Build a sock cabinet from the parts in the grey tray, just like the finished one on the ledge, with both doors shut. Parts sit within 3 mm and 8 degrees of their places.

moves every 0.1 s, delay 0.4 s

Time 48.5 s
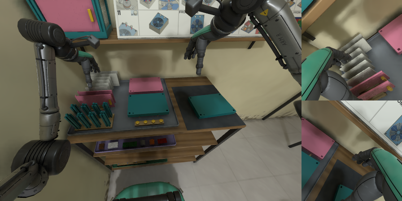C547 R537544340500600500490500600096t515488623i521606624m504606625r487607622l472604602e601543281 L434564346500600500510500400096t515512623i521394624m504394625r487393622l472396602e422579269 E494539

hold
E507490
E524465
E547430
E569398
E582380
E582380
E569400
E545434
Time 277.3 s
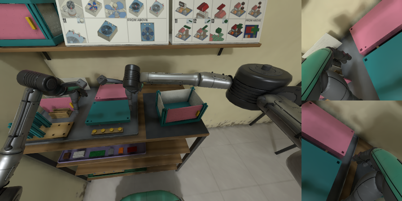C544 R473590344493600500494500600096t515488623i521604625m504606625r488607621l473601604e562536300 L412590337493600499515500401096t515512623i521394624m504394625r487393622l472396602e401586244 E494536

R500505500 L500505500
R500506499 L500505500
R500506499 L500505500
R500506500 L500506500
R500505500 L499506500
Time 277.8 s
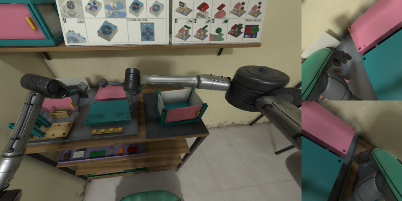C544 R473593344493600500494500600096t515488623i521604625m504606625r488607621l473601604e562537300 L412593337493600500515501401096t515512623i521394624m504394625r487393622l472396602e402587242 E494536

R500505500500500499500 L500505500
R500505500 L500505500
R500505500 L500505500
R500505499 L500505500
R500505499 L500505500
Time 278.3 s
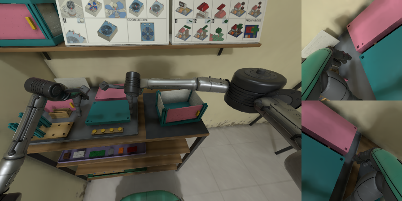C544 R473596344493600500494500600096t515488623i521604625m504606625r488607621l473601604e562538300 L412596338493600500515501401096t515512623i521394624m504394625r487393622l472396602e402588241 E494536

R500505500 L500506500
R500505500 L500506500
R500506500 L500505499
R500506500 L500505499
R500505500 L500505499
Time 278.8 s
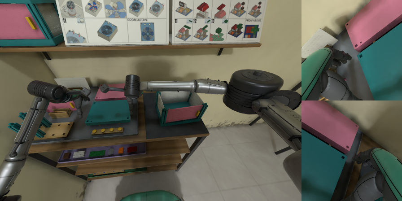C544 R473599344494600500494500600096t515488623i521604625m504606625r488607621l473601604e561539300 L412599338493600500515501401096t515512623i521394624m504394625r487393622l472396602e402589240 E494536

R500505499 L500506500
R500505499 L500506500
R500505500 L500505500
R500505500 L500505500
R500506500 L500505500
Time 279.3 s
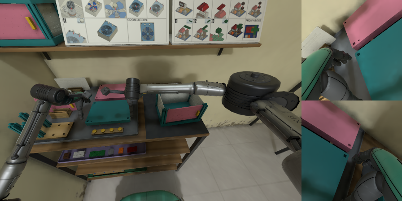C544 R473602344494600500494500600096t515488623i521604625m504606625r488607621l473601604e561541300 L412602338493600500515501401096t515512623i521394624m504394625r487393622l472396602e402589239 E494536

R500506500 L500505500
R500505500 L500505500
R500505499 L500505500
R500505499 L500506499
R501505500 L500506499
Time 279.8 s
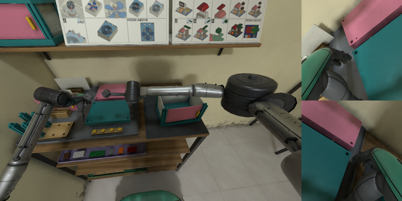C544 R473605344494600500494500600096t515488623i521604625m504606625r488607621l473601604e561542300 L412604338493600500515501401096t515512623i521394624m504394625r487393622l472396602e403590238 E494536

R501504500 L500505500
hold
R500501500 L500500500
hold
hold
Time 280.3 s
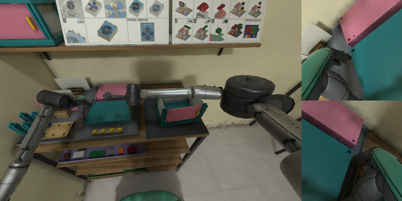C544 R473607344494600500494500600096t515488623i521604625m504606625r488607621l473601604e560543300 L412607338493600500515501401096t515512623i521394624m504394625r487393622l472396602e403591236 E494536

hold
R500499500
R498499500 L501499500
R497499500 L503499500
R496499500 L505500500
R496500499 L505500500
R495500499 L505500501
R495500499 L505500501
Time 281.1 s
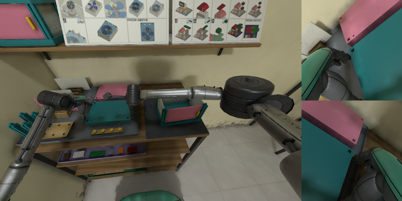C544 R473608344494600500494500600096t515488623i521604625m504606625r488607621l473601604e560543300 L412607338493600500515501401096t515512623i521394624m504394625r487393622l472396602e403591236 E494536

Ri502502499
Ri503503499 Lt504501500i503500500
Rt504500501 L504500500t505501500
R496499498t505501501i504504499
Rt506501501 Lt506501500i504499500
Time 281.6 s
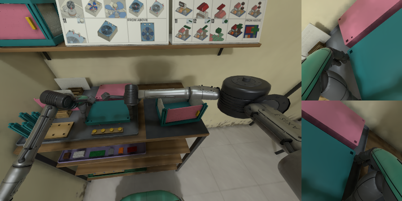C544 R471608344494600500495500600096t512487623i519604625m504606625r488607621l473601604e558544300 L413608338492600500515501401096t512512623i519394624m504394625r487393622l472396602e404591237 E494536

Ri505504499 Lt507501500
Rt507500500 Li505499500
Rt508499500i505502499 Lt507501500
Ri505502499 Li505499500
Rt509498500 Lt507502500i505499500
R496500498i506503499 Li505499500
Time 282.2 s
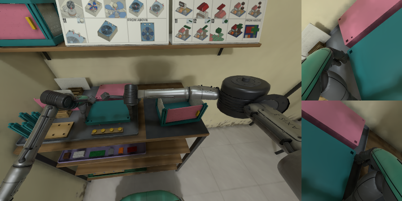C544 R471608344494600500495500600096t512489623i519606624m504606625r488607621l473601604e558544300 L413608338492600500515501401096t513512623i519394624m504394625r487393622l472396602e404591237 E494536

Rt509499500 Lt508502500
R495499497t509499500 L505499500i505500500
R495498497t509500500 L505498500
R495496498t510499500 L505496500t509501500i506499500
R496493498 L505494500
R496492498i505504499 L505493500
R495492497t510499500 L505494500
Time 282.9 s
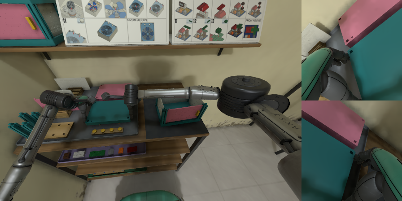C544 R472608344494600500495500600096t514488623i521605624m504606625r488607621l473601604e558544300 L413607338492600499515501401096t514512623i521395624m504394625r487393622l472396602e404591237 E494536

R495494498 L505495500
R495495498 Li504500500
R496497498
R496498498500500501500t510497499 L504499499t508502499
Li504500500
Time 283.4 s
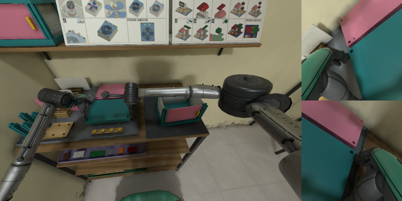C544 R472605344494600500495500600096t514489623i521606624m504606625r488607621l473602604e559542300 L413605338492600500515501401096t515512623i522394624m504394625r487393622l472396602e404590238 E494536

Rt510497499i504502499 Lt508503499
Rt510497499 Lt508503499
Rt511497499
Lt509503499
Ri503503499
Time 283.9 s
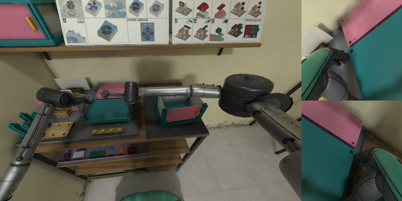C544 R472605344494600499495500600096t515488623i522606624m504606625r488607621l473602604e559542300 L413605338492600500515501401096t516512623i522395624m504394625r487393622l472396602e403590238 E494536

Li503500500
Rt510498499 Lt509502499i503501500
Rt509498499 Lt508502499i503502500
Ri502503499 Lt506501499i503502500
Rt507498499i502502499 Lt504500500i503502501
Rt505498499i502501499 Lt501500500i502503501
Rt503498499i502500500 L505499500t502500500i502505502
Rt501499499i502499501 Li502506502
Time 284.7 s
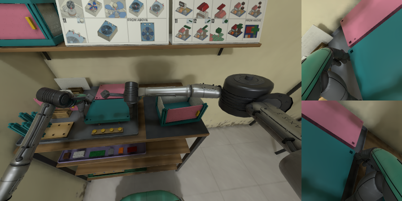C544 R472605344494600499495500600096t515488623i521606624m504606625r488607621l472602603e559542300 L413605338492600500515501401096t516513622i521397624m504394625r487393622l472396602e403590238 E494536

Rt504499500i502497502 Lt504499500i503506502
Rt501500500i503496502 Lt500498500i503506501
Ri503495501 Lt503498501i503504501
Lt499497501i503504501
Rt506501501 Li503503501
Rt502502501i504499500 Lt501497500
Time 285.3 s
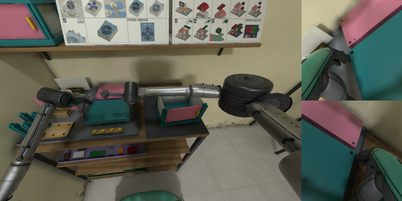C544 R472605344494600499495500600096t512487622i520604625m504606625r488607621l472602603e559542300 L413605338492600500515501401096t515514622i520401626m504394625r487393622l472396602e404590238 E494536

Rt507502501i504497501 Lt504499500i503501500
Rt504503501i503496502 Li504500500
Rt507503501i503495502 Lt500499500
Rt503503501i503496501 Lt504500500
Rt505503501i504498500 Lt504500500
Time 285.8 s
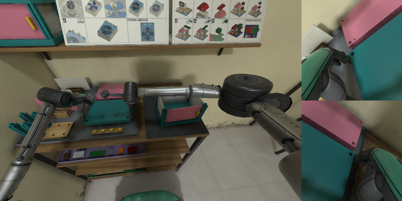C544 R472605344494600500496500600096t512487622i521600625m504606625r488607621l472603603e559542300 L413605338492600499516501401095t514510623i520405627m504394625r487393622l472396602e404590238 E494536

Rt502503501i504500500 Lt505499500
Rt505502501i504500500 Lt503499500
Rt502502500 Lt500499500
Rt506501500 Lt504500500i503500500
Rt503502500 Lt503500500
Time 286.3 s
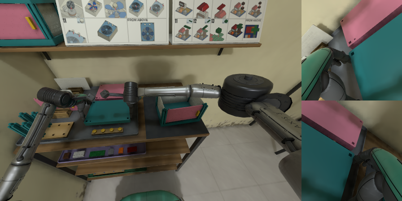C544 R472605344494600499496500600096t512490623i521599626m504606625r488607621l472603603e559542300 L413605338492600500516501401095t515509623i521404626m504394625r487393622l472396602e404590238 E494536

Rt506501500 Lt505500500
Rt503502500 Lt503500500
Rt505501501 Lt504500500
R496496498t501502501i503498501 L504498500t503500500
R496490498e499490499 L504492500t504500500e501493500
R497482498t506501500i503497501e498479496 L504483500t503500500e502485499
R497474498501498501500t506501500e497471494 L503474500501501500500t504500500e503477499
R497471497t502501500i504498500e497469494 L504471499t502500500e503475500
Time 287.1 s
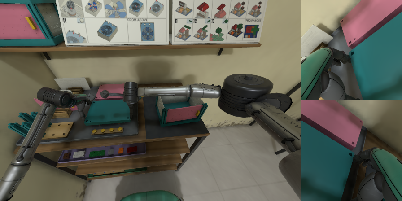C544 R472605344494600500496500600096t513491623i521599626m504606625r488607621l472603603e559542300 L413604338492600499516501401095t515508623i521403626m504394625r487393622l472396602e404590238 E494536

R496471498t505501500e497470494 L504472499t504500500e503475501
R496475499t504501500i504499500e496473495 L504476500t503500500e503476500
R497478499t506501501i504498501e496475495 L504479501t504500500e503477499
R497479498t505501501i504497501e496476495 L504480500t503500500e503477499
R496479498t501501501i503498501e496476495 L504480500t504500500e503477498
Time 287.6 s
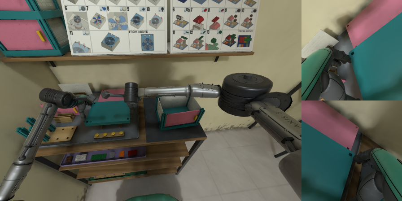C542 R471604348494600500495499600096t513491622i521598626m504606625r488607621l472603603e558538302 L413603341492600500516502401095t514508623i521403626m504394625r487393622l472396602e404589242 E494536

R496479498t504501500e496476495 L504480500t503500500e503477498
R496478498t505501500e496475495 L504479500t504500500e503477499
R497479498t501501500e496476496 L504480500t503500500e503477499
R497480498t505501500i503499500e496477496 L504481500t504500500e503478499
R496485498e495479496 L504485500t503500500e504479498
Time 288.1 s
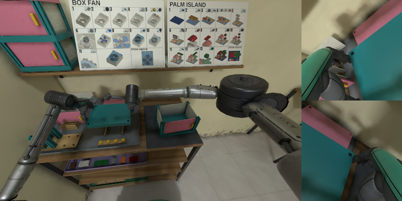C540 R471605352494600500495499600096t513491623i521598626m504606626r488607621l472603603e556538303 L412605346492600500516501401095t515508623i521403626m504394625r487393622l472396602e405590245 E494536

R496491498i504500500e495485497 L504492499499501499500t504500500e504485498
R496497498499499501500t504501501 Lt503500500
Rt503501501 L504502500t504500500
Rt505501500i503500500 Lt503500500
Rt504501500 Lt504500500
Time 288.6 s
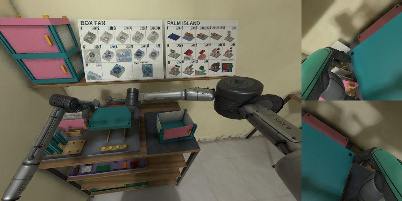C538 R471608355494600500495500600096t514491622i521598626m504606625r488607621l472603603e554539304 L412608349492600500516501401095t514508623i521403626m504394625r487393622l472396602e406591248 E494536

Rt501501500 Lt503500500
Rt505500500 Li503501501
Rt503500500i503499500
Rt505500500 Li503500500
Rt501501500i503499500 Li503499499
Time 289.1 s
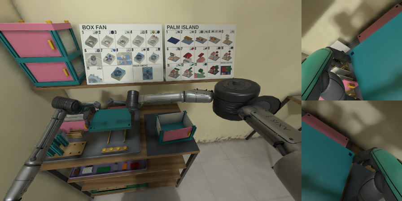C538 R471610355493600499496501600096t513492623i521599626m504606625r488607621l472603603e554541304 L412609349492600499516500401094t515508623i521403626m504394625r487393622l472396602e406592248 E494536

Rt505501500i503498501 Li503497499
Ri503496501 Li503498499
Rt504500500i503496501 Li503499500
Rt504500501i503498501 Lt505501500
Ri503497501 Lt500501500i503500501
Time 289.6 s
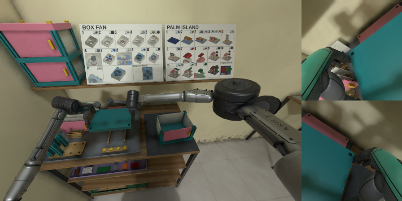C538 R471609355493600499496501600096t513492622i521599626m504606625r488607621l472603603e554541304 L412609349492600499516500401095t514507623i521402626m504394625r487393622l472396602e406592248 E494536

Ri503498501
Rt505501500i503498500 Li503499499
Ri503500500 Lt505501500i503498499
Rt503502500 Lt506501500i504497499
Rt504502500i503501500 Li504494498
Rt503501501 Lt504500500i504493497
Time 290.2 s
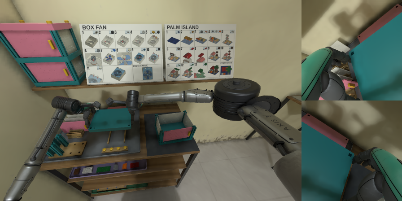C538 R471609355493600499496500600096t514490623i521597627m504606625r488607621l472603603e554541305 L412609349492600499516500401095t513508623i521401626m504394625r487393622l472396602e406592248 E494536

Rt505501500 Lt500499500i504492497
Rt501501500 Lt503500500i504491497
Rt505500500 Lt505500500i505491497
Rt503500500 Lt505501500i505491497
Rt505500500 Lt503502500i504491497
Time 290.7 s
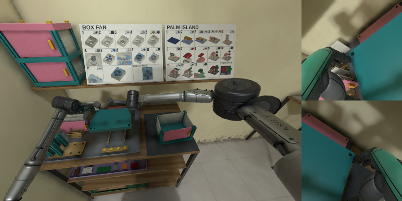C538 R471609355493600499496500600096t513491623i521598626m504606625r488607621l472603603e554540305 L412609349492600499516500401096t514508623i521400626m504394625r487393622l472396602e406592248 E494536

Rt503500500 Lt504503499i504492497
Rt504500500i504499500 Lt504503499
Rt500501500 Lt505503499
Rt504500500 Lt503503499
Rt504499500i504498501 Lt505504499i503497498
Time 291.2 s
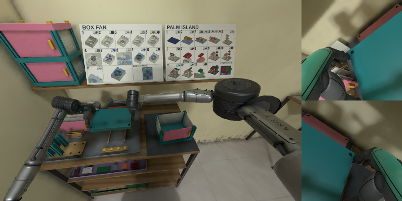C538 R471609356493600499496500600095t514492623i520599626m504606625r488607621l472603603e554540305 L412609349492600499516500401096t514506623i522392624m504394625r487393622l472396602e406592248 E494536

Rt503499500i504497501 Lt500503499
Rt503499500 Lt505504499i503498499
Rt504500500
Rt502501500
Rt500501500
Rt504500501 Lt505502499
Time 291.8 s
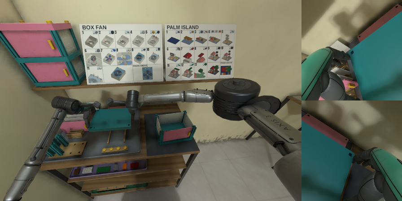C538 R471609355493600499496500600096t514491623i521598626m504606625r488607621l472603603e554540305 L412609349492600499516500401096t513508623i521394624m504394625r487393622l472396602e406592248 E494536

Rt505500501 Lt501502499
Rt503500500 Lt504502499
Rt504500500
Rt504501500 L504499500t505502500
Ri503498501
Lt505501500
Rt503501500
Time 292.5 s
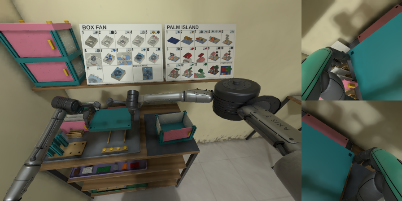C538 R471609355493600499496501600096t514491623i521597626m504606625r488607621l472603603e554540305 L412609349492600499516501401096t513509622i521394624m504394625r487393622l472396602e406592248 E494536

Rt504500500i503499500 Lt506501500
hold
Rt502501500i503500500
Rt504501500 Lt503501500
Ri503500500 Lt505501500
Rt500501500 Lt504501499
Rt504500500 Lt504501499
